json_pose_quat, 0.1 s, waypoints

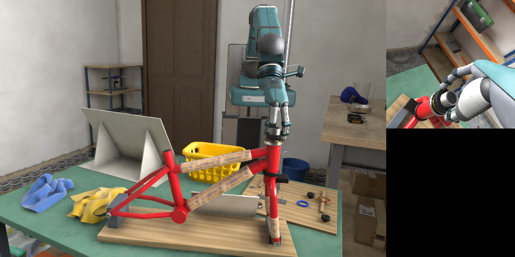R 794 -48 1051, 0 0 -100, 100 -9 0, 14, tips -2 26 124, 33 65 125, 6 45 70. Base. Camera 1470 -212 1234, -97 -6 -26, -6 100 2
{"arm": {"position": [0.794, -0.048, 1.051], "rotation": [0.002, -0.738, -0.675, 0.000], "gripper": 0.014, "thumb": [-0.002, 0.026, 0.124], "index": [0.033, 0.065, 0.125], "middle": [0.006, 0.045, 0.070]}, "base": [0.000, 0.000, 0.000]}

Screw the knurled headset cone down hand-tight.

{"arm": {"position": [0.795, -0.047, 1.050], "rotation": [0.001, -0.740, -0.673, 0.000], "gripper": 0.000, "thumb": [0.008, 0.034, 0.124], "index": [0.026, 0.057, 0.123]}}
